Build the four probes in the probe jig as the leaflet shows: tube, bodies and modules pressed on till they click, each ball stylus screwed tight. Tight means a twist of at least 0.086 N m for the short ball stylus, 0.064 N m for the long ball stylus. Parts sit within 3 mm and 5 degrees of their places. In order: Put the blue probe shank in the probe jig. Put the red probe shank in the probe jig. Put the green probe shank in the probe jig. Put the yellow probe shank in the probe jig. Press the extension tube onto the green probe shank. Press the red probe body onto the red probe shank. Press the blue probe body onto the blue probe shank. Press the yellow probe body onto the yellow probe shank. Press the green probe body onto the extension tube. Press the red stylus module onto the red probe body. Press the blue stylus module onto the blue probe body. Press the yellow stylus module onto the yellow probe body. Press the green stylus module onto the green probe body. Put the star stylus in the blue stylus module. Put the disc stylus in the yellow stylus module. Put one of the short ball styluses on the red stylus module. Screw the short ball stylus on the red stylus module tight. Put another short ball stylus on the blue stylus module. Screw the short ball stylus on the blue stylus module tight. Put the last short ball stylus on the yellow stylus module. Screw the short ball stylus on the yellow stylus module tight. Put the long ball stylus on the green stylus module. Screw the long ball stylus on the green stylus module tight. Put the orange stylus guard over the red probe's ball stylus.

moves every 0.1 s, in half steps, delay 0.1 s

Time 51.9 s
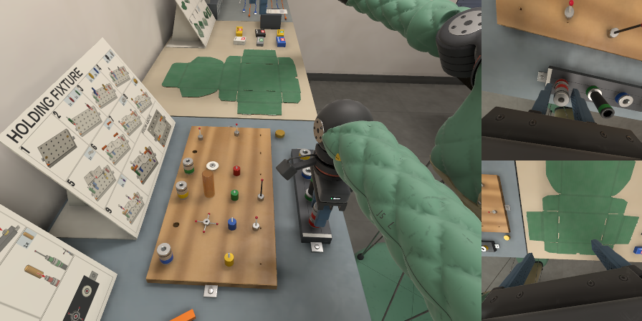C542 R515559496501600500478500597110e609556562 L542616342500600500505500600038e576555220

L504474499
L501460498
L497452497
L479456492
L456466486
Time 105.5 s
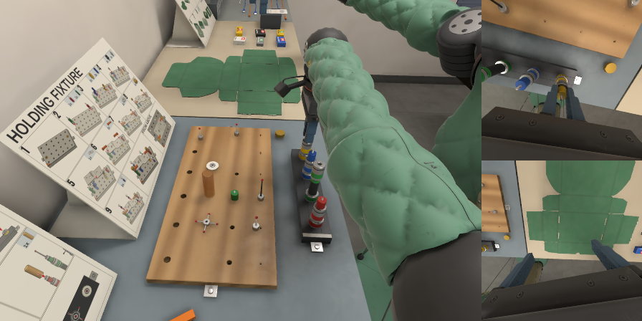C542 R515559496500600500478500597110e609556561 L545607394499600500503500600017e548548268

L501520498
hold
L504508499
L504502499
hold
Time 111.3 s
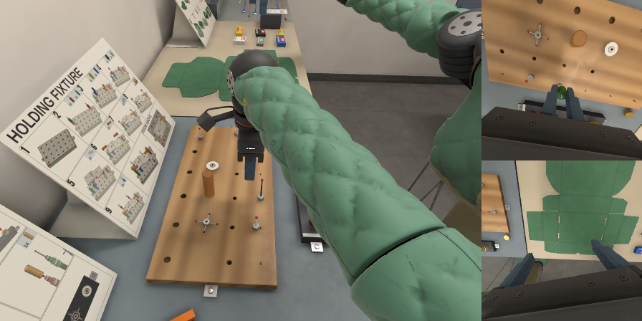C542 R515559496500600500478500597110e609557561 L510602359499600500505500600017e559549243

L599442497
L601452496e515476481
L597464497e512478486
L589476498499498498500e509486489
L573494499e505500490
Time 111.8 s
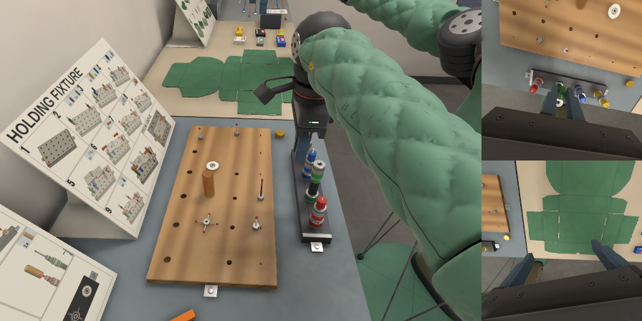C542 R515559496501600500478500597110e609556562 L535589359499600500504500600017e565541237

L549508497e501510496
L527512498e498512499
L512508498e496510501
Le495504506
hold
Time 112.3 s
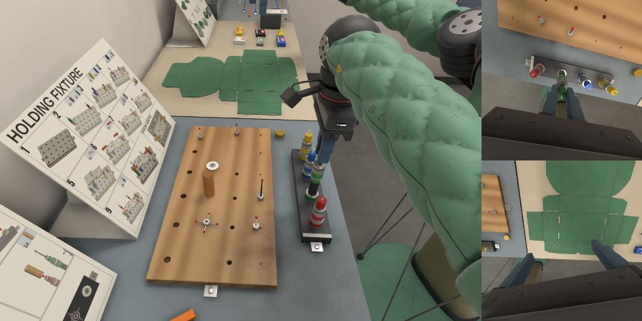C542 R515559496501600500478500597110e609556562 L543591359500600500504500600017e566541235

hold
L502502499
L502506499
L502508499
L503510497
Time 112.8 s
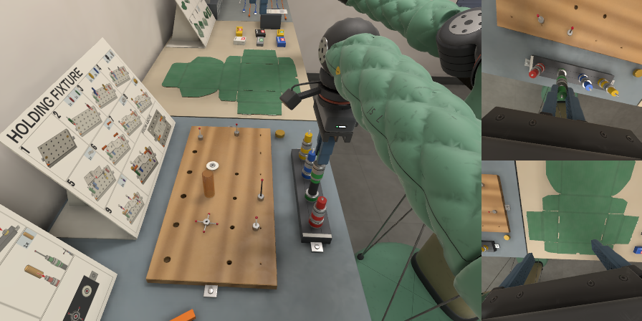C542 R515559496501600500478500597110e609556562 L543592359500600500504500600017e566541235

L503512497
L504516499
L504520499
L504524499
L501520498
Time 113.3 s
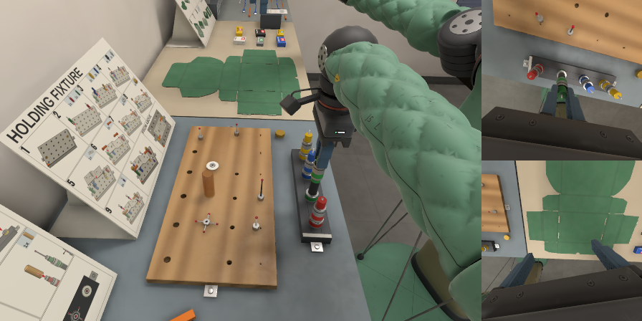C542 R515559496500600500478500597110e609556562 L543595359499600500504500600017e566543235

L503516497
L504508499
L504502499
L504500499
hold
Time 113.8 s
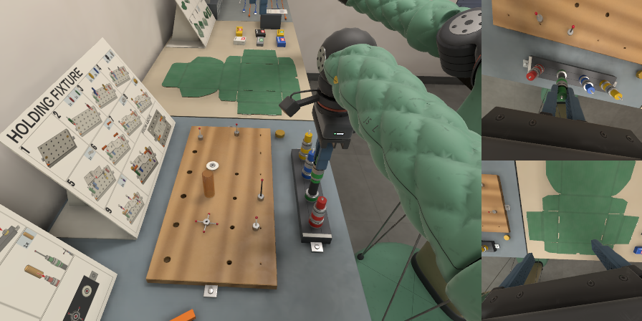C542 R515559496501600500478500597110e608557561 L543596359500600500504500600017e566543235

hold
L504500499500500500517
hold
hold
hold
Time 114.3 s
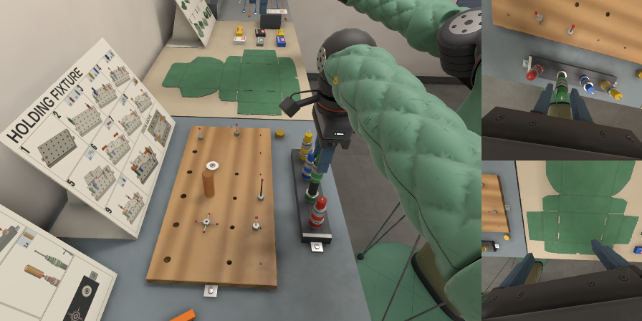C542 R515559496501600500478500597110e609556562 L543596359500600500504500600034e566543235

L503492497
L503480497
L501468498
L502458499
L486462496500496500500
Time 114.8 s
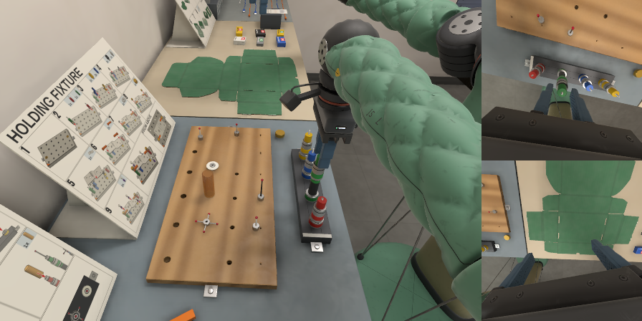C542 R515559496501600500478500597110e609556562 L543592359500600500504500600034e566542235

L462476486500490500500
L439500479502480499500
L420516472502472499500e498512501
L410528471500468500500
L405534470499464502500
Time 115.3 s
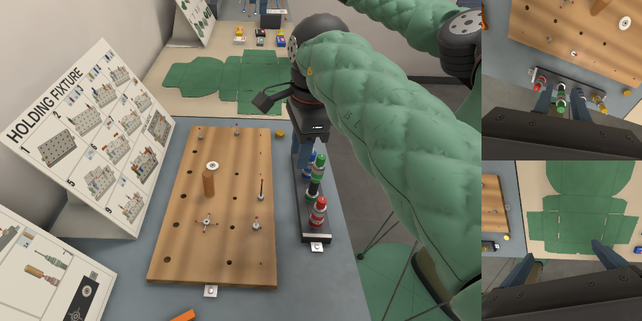C542 R515559496501600500478500597110e608557561 L528590354501600500487500599034e567541234

L408540472499464502500
L410544471501466502500
L412548472501468502500e486526515
L412550471501468502500
L417552473501470502500
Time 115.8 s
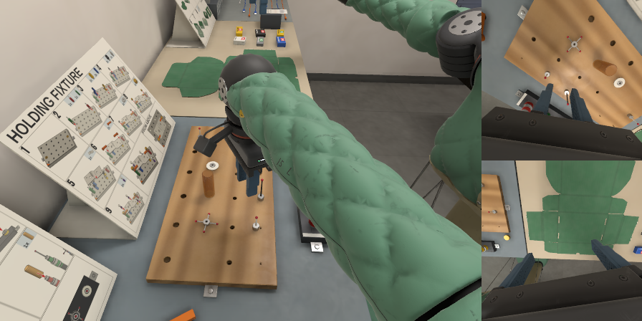C542 R515559496501600500478500597110e609556562 L504602347501600500457500591034e565547236

L423556475501472502500
L437554479499480502500
L455548484499488502500
L472538492501494502500
L486526494e488516516
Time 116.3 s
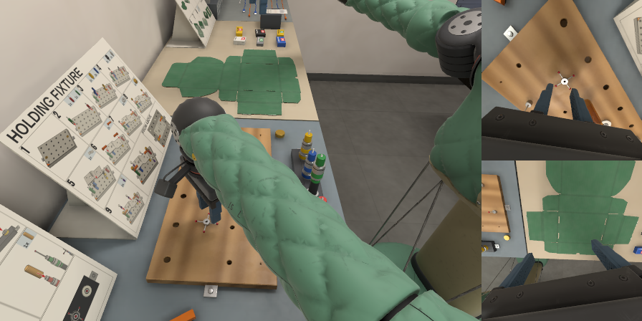C542 R515559496501600500478500597110e609556562 L486617342500600500441500581034e561555239

Re486510496 L497514497
hold
L504502499
hold
hold
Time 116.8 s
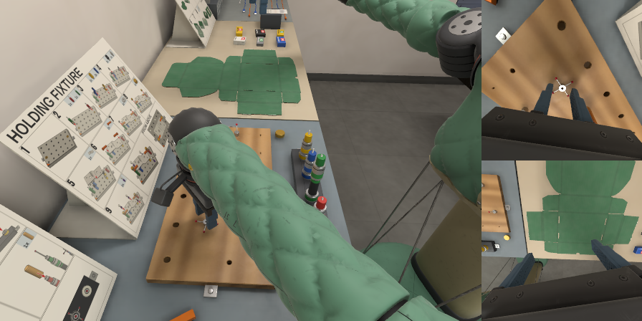C542 R515559496500600500478500597110e609556562 L485620341500600500441500581034e561557240

hold
L502506499
L500514500
L500516500
L500512500
L502506499
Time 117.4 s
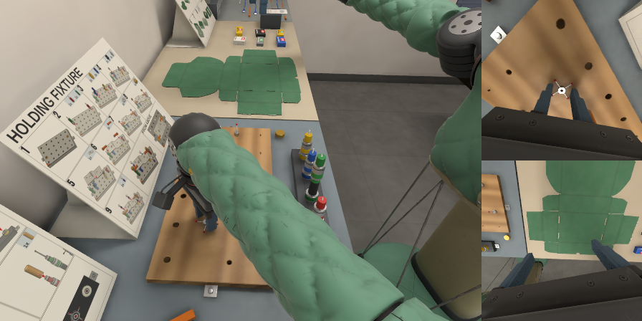C542 R515559496501600500478500597110e609556562 L485622342500600500441500581034e561558240

hold
hold
L504496499500500500466
hold
hold
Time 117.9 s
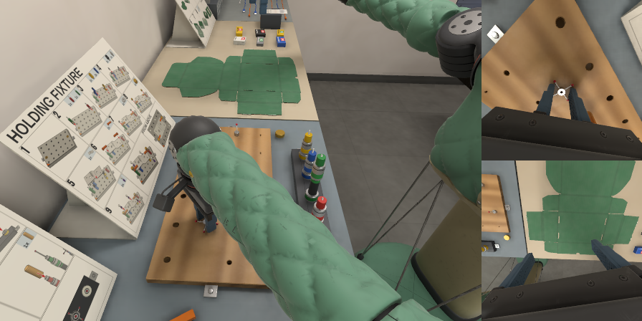C542 R515559496501600500478500597110e609556562 L485623342500600500441500581022e561559240

hold
L502496499
L502488499
L504474501e496488507
Re486512496 L517456507e496476507
L532440515
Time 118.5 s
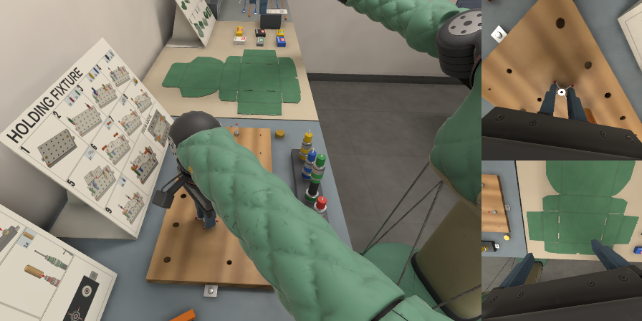C542 R515559496501600500478500597110e609557562 L485620342500600500441500581022e561557240

L555434529500498500500
L572442537500496500500
L580448544500496500500
L584452548499496498500e493476512
L586458549499494498500e491476517
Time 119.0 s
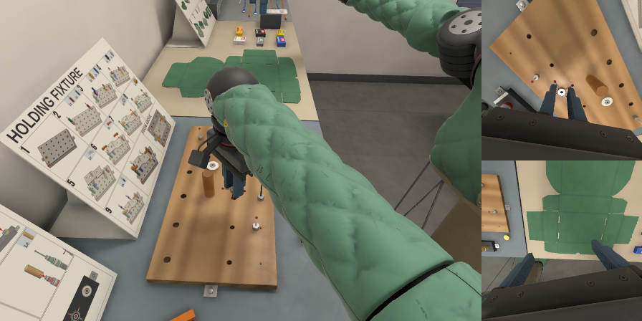C542 R515559496501600500478500597110e609556562 L501606351499600500439499579021e562550239

L588462548e491480517
L590468548502496499500e490482522
L590470550502494499500
L593474551
L590480550499496498500
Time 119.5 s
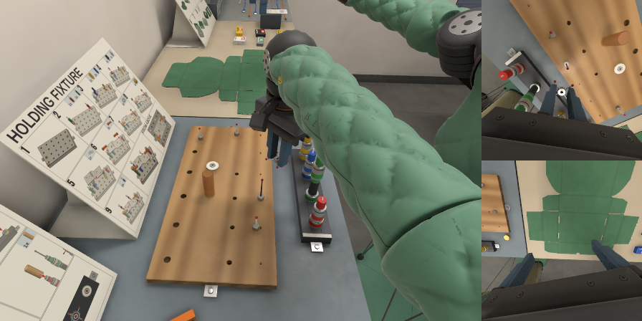C542 R515559496501600500478500597110e609557562 L524597365499600500435499576021e561543243

L581486546499496498500
L569494540500496500500
L555502529
L539508519
L521510508
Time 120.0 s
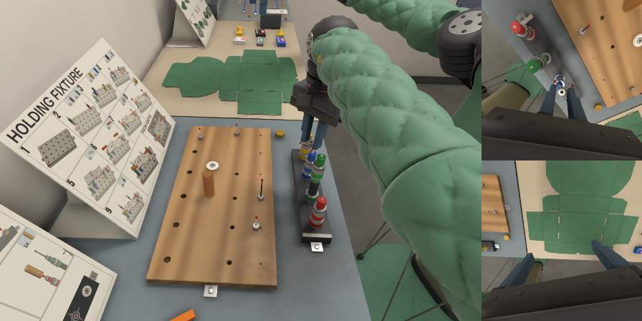C542 R515559496501600500478500597110e608557561 L542596375499600500433500574021e557540250

L509506501
hold
hold
L504498499
Le497496505
hold
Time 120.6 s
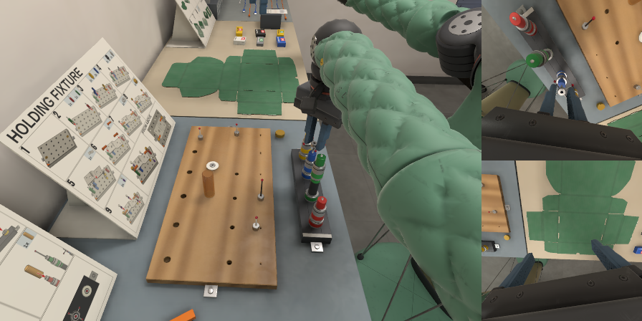C542 R515559496501600500478500597110e608557561 L544598376500600500433500574021e556541251

hold
L502502499
L502506499500498500500
L504508499
L504510499
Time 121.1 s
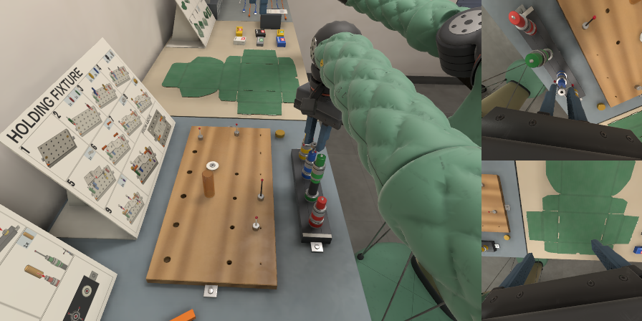C542 R515559496501600500478500597110e609556561 L544599376500600500433500574021e556540251

L504516499
L502522499
L502514499
hold
hold
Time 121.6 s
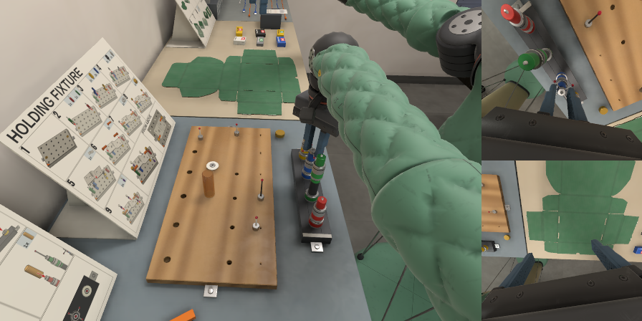C542 R515559496501600500478500597110e609556561 L544603376500600500432500574022e556543251

L503500497500500500523
hold
hold
L502498499
L502492499
L502480499
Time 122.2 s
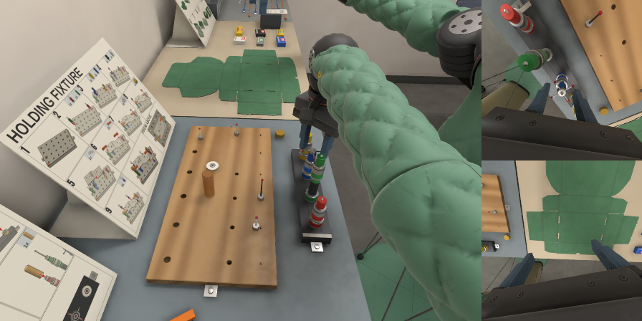C542 R515559496501600500478500597110e609556561 L544603376500600500432500574045e556543251

L490470501500504500500
L470466503500510500500
L444472509502520499500
L422486511500530500500
L412504512500534500500
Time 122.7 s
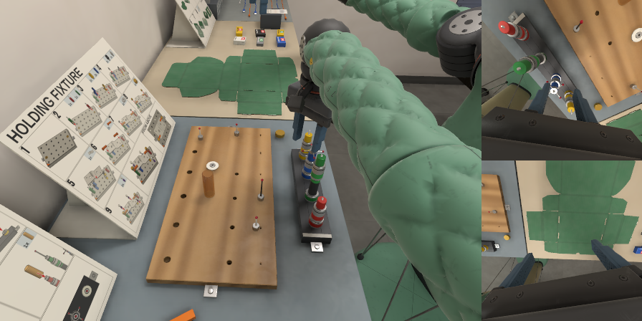C542 R515559496500600500478500597110e609556561 L537597377500600500438500579045e555541252

L410514513501536502500
L412520512501538502500e480520537
L414522512501538502500
L410528513501538502500
L408536515501538502500
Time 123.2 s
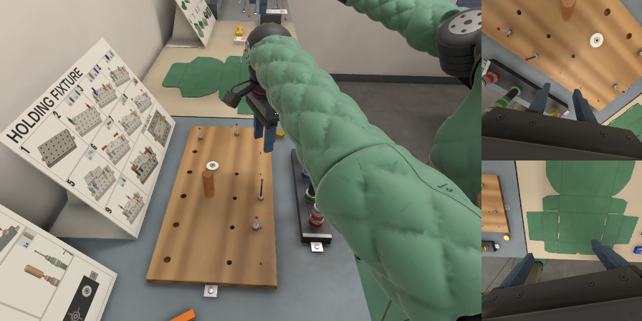C542 R515559496501600500478500597110e609556562 L513601381501600500467500595045e551546260

L412542514501536502500
L414546512501534502500e478536553
L428546510501526502500e480530552
Re489510497 L446544508501516502500
L468536504501508502500
